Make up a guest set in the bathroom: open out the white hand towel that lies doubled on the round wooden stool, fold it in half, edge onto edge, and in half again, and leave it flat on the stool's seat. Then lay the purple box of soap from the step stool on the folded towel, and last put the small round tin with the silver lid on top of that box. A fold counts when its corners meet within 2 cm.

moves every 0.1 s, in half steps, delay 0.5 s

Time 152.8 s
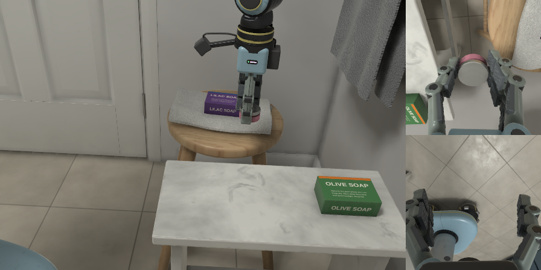C534 R435570190499600501427500432104e382501247 L524598414500600499513501599038e467493441

L486516579
L489524565
L494536542
L498542520
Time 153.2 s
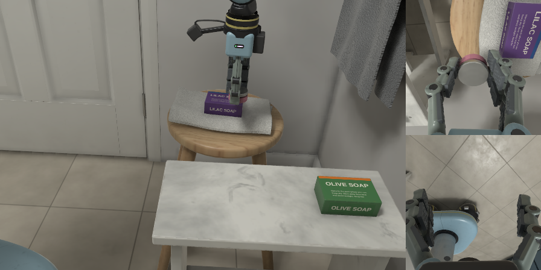C534 R435570190499600501427500432104e382501247 L520599435500600499514500599038e466485446

L500530504
L500512500
hold
hold
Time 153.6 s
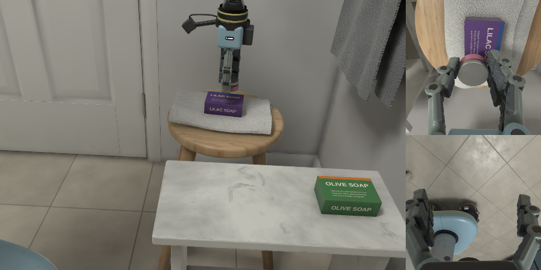C534 R435570190499600501427500432104e382501247 L517602452500600500514500599038e464487446

hold
hold
L500502498
hold
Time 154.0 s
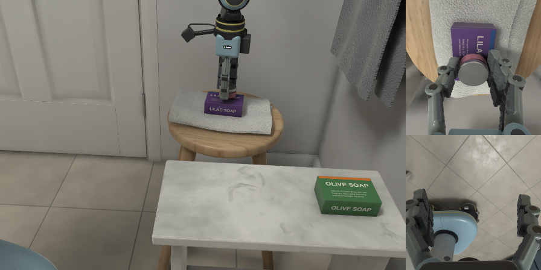C534 R435570190499600501427500432104e382501247 L516608454500600500514500599038e462494442

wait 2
L500504500
L502508500
L502512500
L500514502
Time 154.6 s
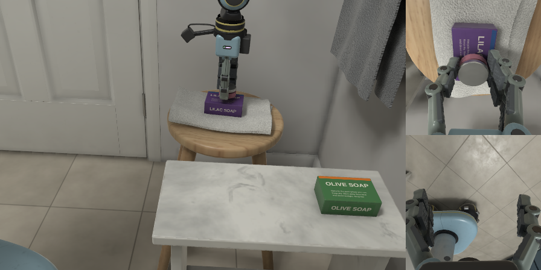C534 R435570190499600501427500432104e382501247 L516608454500600500514500599038e462494442

L500514500
L500514502
L500514500
L500502500
hold
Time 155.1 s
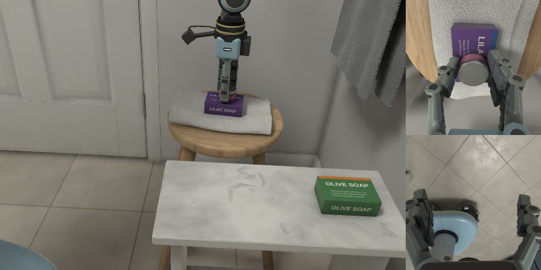C534 R435570190499600501427500432104e382501247 L517609454500600500514500599038e462496441

hold
hold
hold
hold
